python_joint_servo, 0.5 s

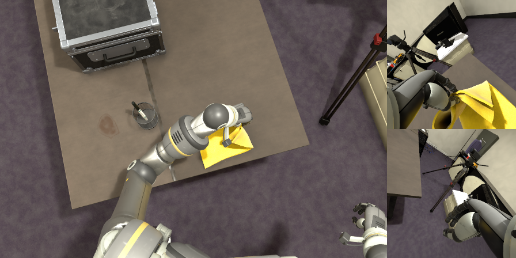R joints 120 85 -81 132 -120 66 -127, 630 -306 254, 0 0 -100, 100 0 0, 11, tips 12 28 105, 20 51 105, 5 51 105, -8 34 55, -18 33 50. L joints 71 20 -22 103 -142 87 172, 731 109 137, -3 2 -100, -78 63 3, 0, tips 16 -33 104, 21 -48 106, 3 -42 103, -8 -36 47, -18 -35 43. Torso joints 82. Camera 451 115 1181, 17 11 -98, 50 -87 -1
right.servo_j([2.102, 1.476, -1.406, 2.299, -2.094, 1.147, -2.212])
right.gripper.move(0.011)
right.move_thumb(0.012, 0.028, 0.105)
right.move_index(0.020, 0.051, 0.105)
right.move_middle(0.005, 0.051, 0.105)
right.move_ring(-0.008, 0.034, 0.055)
right.move_little(-0.018, 0.033, 0.050)
left.servo_j([1.232, 0.351, -0.388, 1.804, -2.472, 1.517, 3.006])
left.gripper.move(0.000)
left.move_thumb(0.016, -0.033, 0.104)
left.move_index(0.021, -0.048, 0.106)
left.move_middle(0.003, -0.042, 0.103)
left.move_ring(-0.008, -0.036, 0.047)
left.move_little(-0.018, -0.035, 0.043)
torso.move(0.082)

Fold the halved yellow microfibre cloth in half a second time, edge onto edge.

right.servo_j([2.102, 1.475, -1.406, 2.300, -2.095, 1.148, -2.211])
right.move_thumb(0.012, 0.027, 0.105)
right.move_little(-0.018, 0.032, 0.050)
left.servo_j([1.128, 0.387, -0.320, 1.904, -2.458, 1.507, 2.981])
left.move_thumb(0.017, -0.060, 0.090)
left.move_index(0.017, -0.032, 0.099)
left.move_middle(0.004, -0.034, 0.098)
left.move_ring(-0.009, -0.036, 0.047)
